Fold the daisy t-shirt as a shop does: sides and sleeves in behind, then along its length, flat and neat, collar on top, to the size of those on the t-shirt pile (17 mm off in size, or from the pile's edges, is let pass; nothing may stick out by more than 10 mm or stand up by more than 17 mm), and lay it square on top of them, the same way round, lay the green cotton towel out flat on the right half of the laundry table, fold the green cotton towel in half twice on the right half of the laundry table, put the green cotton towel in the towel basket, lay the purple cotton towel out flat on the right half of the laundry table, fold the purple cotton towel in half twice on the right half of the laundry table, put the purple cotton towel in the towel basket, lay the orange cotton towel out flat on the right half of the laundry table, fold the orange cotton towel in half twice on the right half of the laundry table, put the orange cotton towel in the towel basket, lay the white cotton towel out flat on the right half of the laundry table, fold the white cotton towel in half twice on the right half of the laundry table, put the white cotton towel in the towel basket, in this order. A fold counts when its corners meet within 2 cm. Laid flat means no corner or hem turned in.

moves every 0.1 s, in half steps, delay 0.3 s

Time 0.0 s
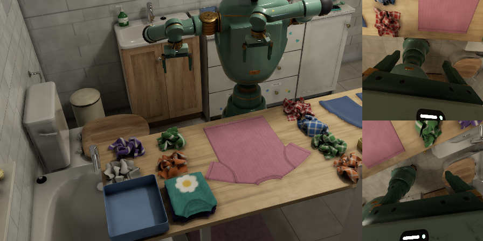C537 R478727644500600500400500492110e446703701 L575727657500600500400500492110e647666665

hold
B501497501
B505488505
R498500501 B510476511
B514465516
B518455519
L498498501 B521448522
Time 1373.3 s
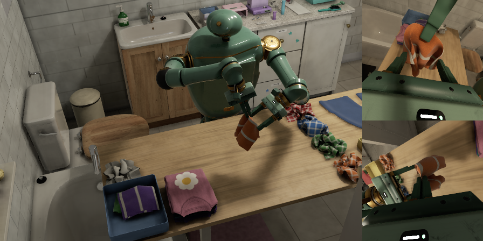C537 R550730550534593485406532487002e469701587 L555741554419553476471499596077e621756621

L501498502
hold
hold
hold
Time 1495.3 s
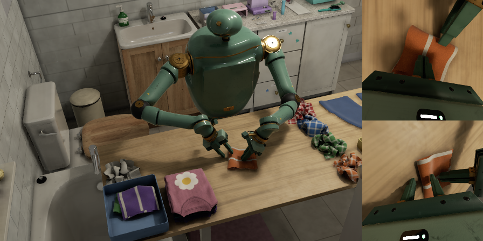C537 R532803574554584495583445492036e434748600 L548805566450587496492500600003e614772627

R508500508
R509500502
R506500500
hold
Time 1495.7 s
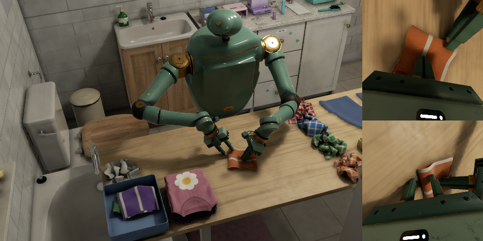C537 R534803579553585496584447492036e435749599 L548805566450587496492500600003e614772627

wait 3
R501498502
hold
hold
R500500500499500504500
R501502498500500508500
R503502497501500510500
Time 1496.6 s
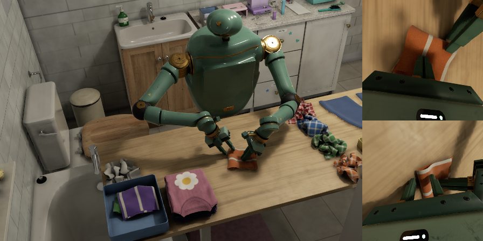C537 R535803579553585496584447492036e436749599 L548805566450587496492500600003e614772627

R503502497501498512500
R503500497501498512500
R507498496499500511500
R508500498500500508500
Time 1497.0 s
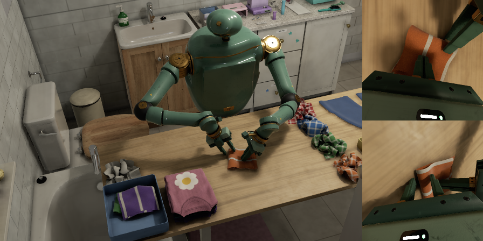C537 R535804578548588496587452492036e438748597 L548805566450587496492500600003e614772627

R508500500
R508500500501500502500
R508500500
R508500500
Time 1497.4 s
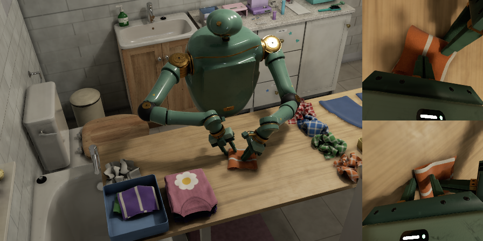C537 R537804577541591497591458492036e443747594 L548805566450587496492500600003e614772627

R506498500499500496500
R504494501500500492500
R504490499499500488500
R502488499499500488500
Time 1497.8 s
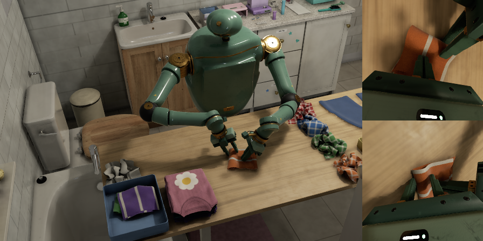C537 R538804577541591497591459492036e445747593 L548805566450587496492500600003e614772627

R502488501499500490500
R501492502500500492500
R501494502
hold
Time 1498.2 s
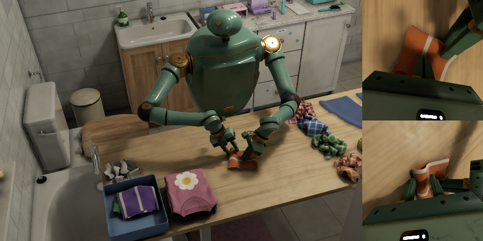C537 R539802577548588496587452492036e442748594 L548805566450587496492500600003e614772627

R500496500499500498500
hold
hold
hold
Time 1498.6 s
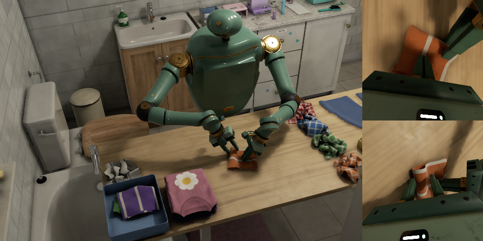C537 R539801577551586496586449492036e441748595 L548805566450587496492500600003e614772627

R502500506
R503502512499500496500
R502504516500500492500
R501502512499500488500
R498500501499500488500
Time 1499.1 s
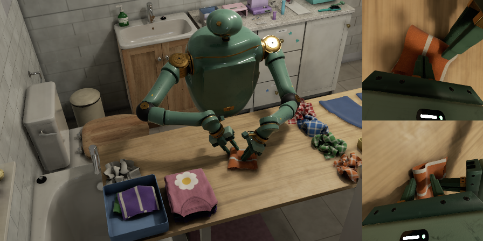C537 R539801577551586496585449492036e440749596 L548805566450587496492500600003e614772627

R496500487499500490500
R497500476499500490500
R499500475499502490500
R499502475500502492500
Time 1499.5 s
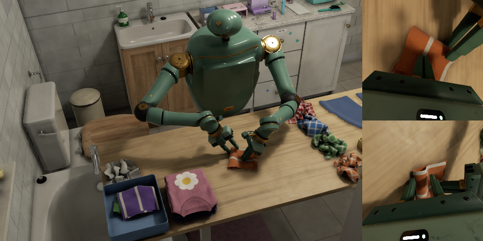C537 R539802579558581495581442493036e437751599 L548805566450587496492500600003e614772627

R502500477498500494500
R502498477498500494500
R499498475500500494500
R497498476500500494500
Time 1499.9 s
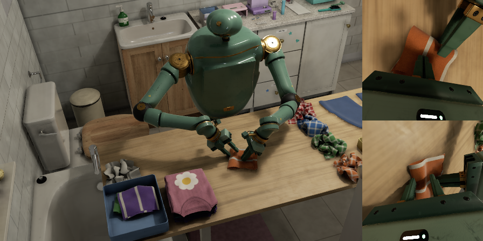C537 R539802574563578495577437493036e436752600 L548805566450587496492500600003e614772627

R499498475498500494500
R501498481
R501498489499500498500
hold
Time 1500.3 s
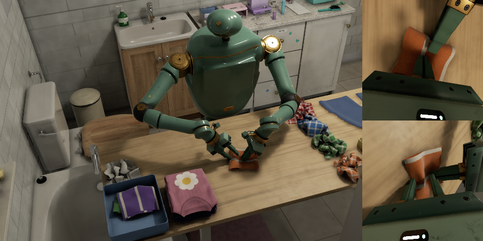C537 R539802568566575495574434493036e436752600 L548805566450587496492500600003e614772627

R499500498
hold
hold
hold
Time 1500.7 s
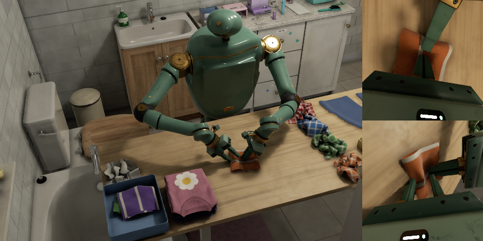C537 R539802565568573494573432493036e437753599 L548805566450587496492500600003e614772627

R496500501501500502500 L500496500
R494500502499500504500 L500494500
R490500503500500508500 L501494502
R488500503501500510500 L502494501
R487502506501500512500 L507494502
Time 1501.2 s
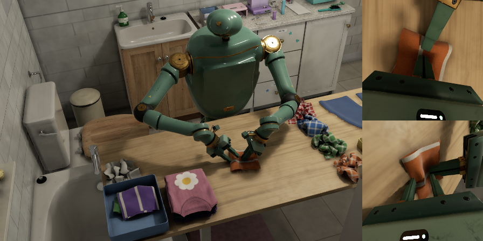C537 R538802565567574495574433493036e437753599 L548804566450587496492500600003e614772627

R486502510502500514500 L509496504
R487500514502500514500 L516496504
R489498513499500513500 L518496505
R490500517499500513500 L516498504
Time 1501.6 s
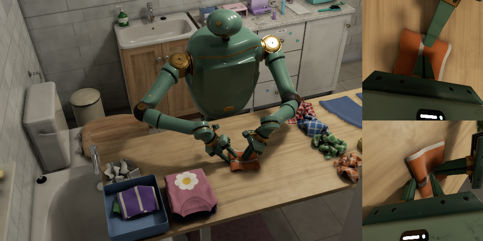C537 R536803566560580495580440493036e437750598 L549803566450587496492500600003e615771627

R491502519502500514500 L509500504
R495502518502500514500 L505502503
R498500515501500510500 L503506503
R502500516501500510500 L501508502
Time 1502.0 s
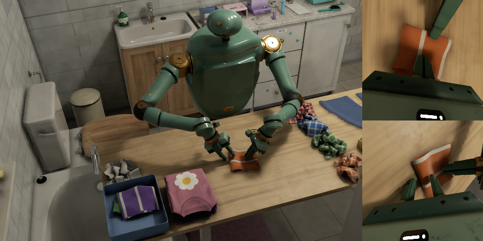C537 R534803569553585495584447492036e437749598 L552803566450587496492500600003e617771628

R505500517500500508500 L501508502
R504500513500500506500 L501506502
R503500510501498504500 L501504502
R502500506 L500502500
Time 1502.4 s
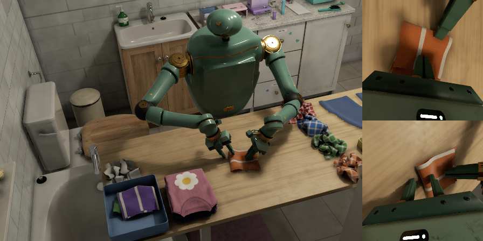C537 R534803573546589496588454492036e439747596 L553804567450587496492500600003e618772629

R501500502501500502500
hold
hold
hold
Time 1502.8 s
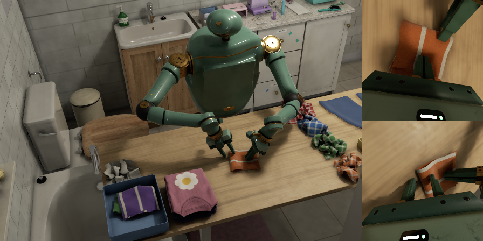C537 R534804574544590497590456492036e440747595 L553805567450587496492500600003e618773629

R504500501e505494495
R507502502501500502500
R509502504501500504500
R512502505499500504500
R512502505
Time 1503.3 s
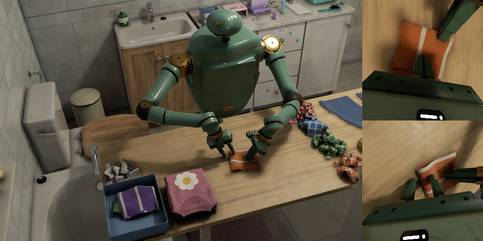C537 R534804574543590497590457492036e441747595 L553805567450587496492500600003e618773629

R511500503501500502500
R511500501
R513500501
R513500501
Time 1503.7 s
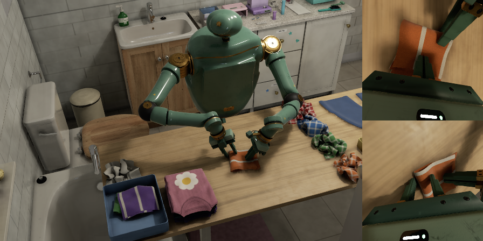C537 R537804575541591496591459492036e444746593 L553805567450587496492500600003e618773629

R513500501
R510498499500500492500
R506494498498500484500
R502490501497500482500
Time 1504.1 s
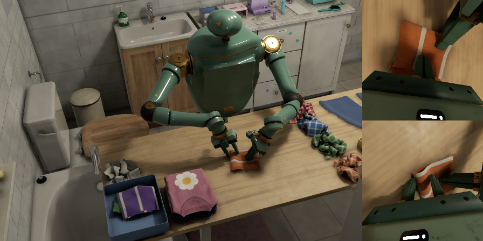C537 R539804575540592497591460492037e446747592 L553805567450587496492500600003e618773629

R502490501500500484500
R500488500500500484500
R500488500498500484500
R500488500497500482500
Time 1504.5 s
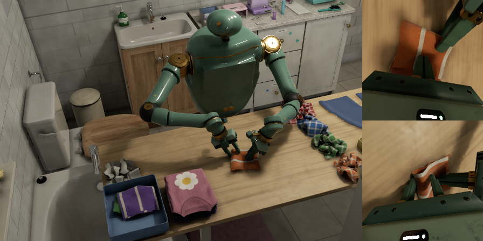C537 R541803575548588496587452492036e444748593 L553805567450587496492500600003e618773629

R500490500499500482500
R498492501498500480500
R500492500498500480500
R501492502498500480500
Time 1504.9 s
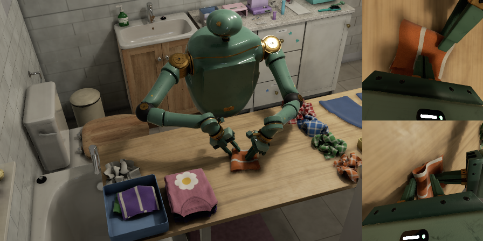C537 R541801575558581495581442493036e439750597 L553805567450587496492500600003e618773629

R501492502498500480500
R501492502498500480500
R500490500498500480500
R500490500500500484500
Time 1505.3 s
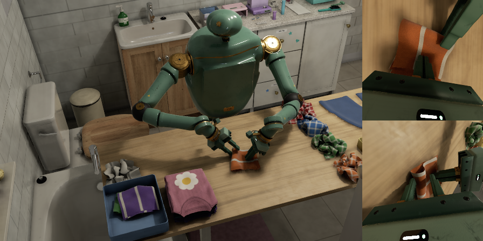C537 R541799575569572494571430494036e434752601 L553805567450587496492500600003e618773629

R498494501499500488500
hold
R501498502
hold
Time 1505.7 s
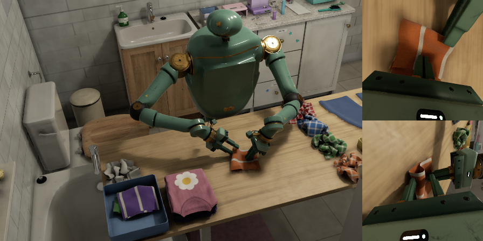C537 R541798575579561494561421494036e431754605 L553805567450587496492500600003e618773629

hold
hold
R494500500501500504500
R486502502500500508500
R481502505502502514500
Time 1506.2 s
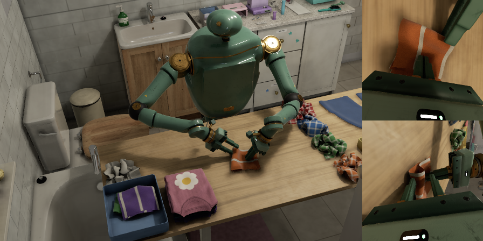C537 R540797575580559493559419495036e430754606 L553805567450587496492500600003e618773629

R477502508502504516500 L500500500
R480498510504514515500 L500500500501500502500
R487496512504524513500 L500498500499500504500
R489492513503530512500 L500494500500500506500
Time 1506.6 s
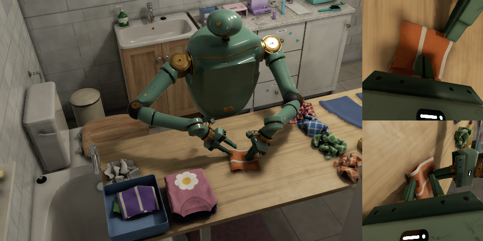C537 R537798575576565493565424493036e429753605 L553805567450587496492500600003e618773629

R489488513503530510500 L500492500500500506500
R488486516505532509500 L501490502499500504500
R488486518505532509500 L502488501499500504500
R491486519505530509500 L502488501500500506500
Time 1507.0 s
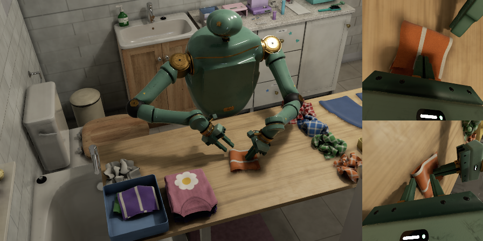C537 R534797578567572482569431480036e428751606 L553805567447585496492499600003e618773629

R492488517505530511500 L502488499500500506500
R493490512505530511500 L502492499499500504500
R496490509503530510500 L501494498499500504500
R500494506502532508500 L499496498
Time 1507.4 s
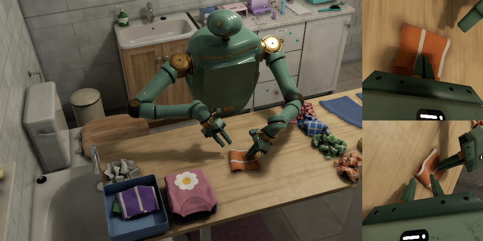C537 R532794582557577471567436462036e428751606 L554803567444583496492499600003e619773630

R501498504504532505500 L501496498501500502500
R505500505503532503500 L503496495501500502500
R510502506503532503500 L502498493
R516504506502532501500 L502498491
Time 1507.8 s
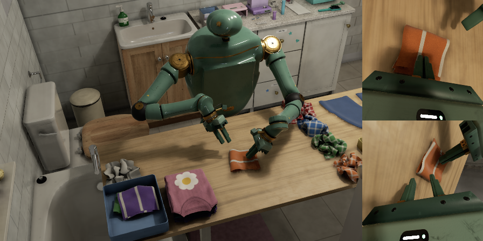C537 R531792583544581461560441445036e434752601 L554802566442581496492499600003e620773630

R518504505502532501500 L503498489
R521502507502532501500 L505500488
R521504509503534503500 L504500486
R523504508503534503500 L504500486
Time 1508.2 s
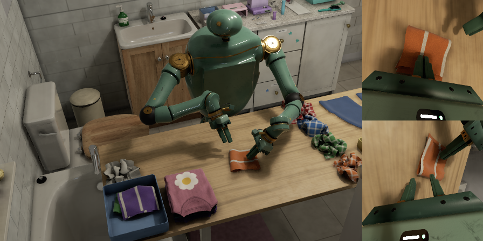C537 R534793584533582454546443432036e443755596 L554801564441581496492499600003e619773629

R522504506502532501500 L503500487
R521504507502532501500 L503498489
R518504505502532501500 L503498489
R516502506502532501500 L504498491
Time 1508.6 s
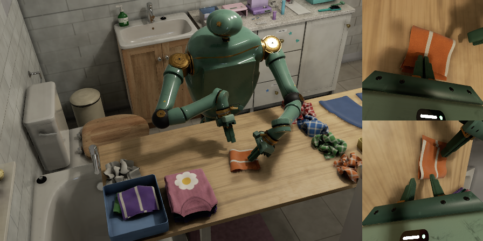C537 R538794585519584449529445421036e458756590 L555801561441581496492499600003e618771628

R512502505502532501500 L502500493
R507508504501528502500 L501500496
R504512501500520500500 L499502498
R501516496502510499500 L500506500
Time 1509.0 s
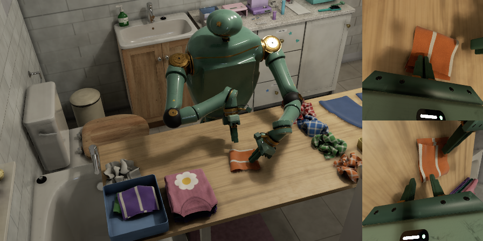C537 R542795586506585447510447416036e471753586 L556801559441581496492499600003e617770626

R501518489 L501510502
R501516487 L501512502
R499514488500500500500 L499512502
R497512488 L498510501
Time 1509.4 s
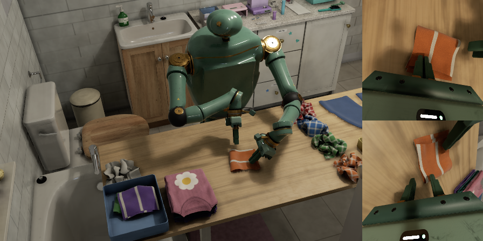C537 R543798585499585448500448415036e477751585 L556802558441581496492499600003e616770626

R498510492 L498508501
hold
hold
hold
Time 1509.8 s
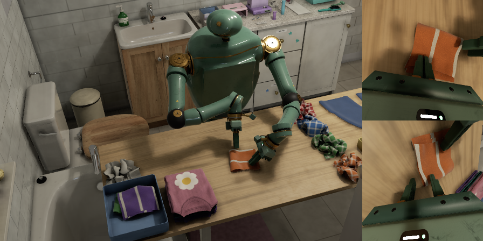C537 R543801583499585448499448415036e476755586 L556805558441581496492499600003e616771627

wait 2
R504500501 L500500500500506500500
R511502501 L500496500500512500500
R516502500 L500494500500516500500
R523500500 L500494500500520500500
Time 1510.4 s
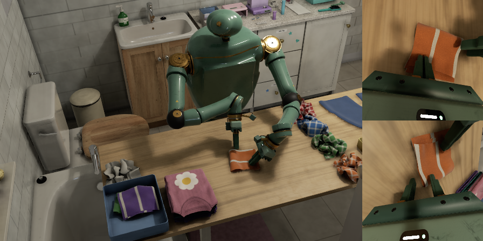C537 R543801582499585448499448415036e475755586 L556805558441581496492499600003e616771627

R527500501 L500494500501522502500
R527502501 L498496501501522502500
R529502500 L498500501500522500500
R532500502502500499500 L498500499500522500500
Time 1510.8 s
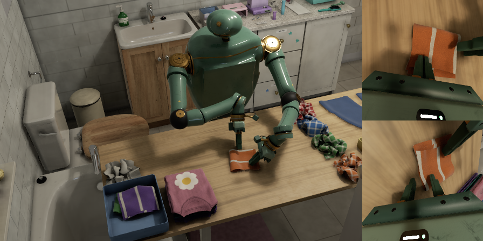C537 R547802582499585448499448415036e478756586 L556804558441581504506499600003e613768624

R533500499 L498500499500522500500
R530502496e525510508 L496500499498522501500
R524502495 L496500499498518501500
R514502498 L498502501500510500500
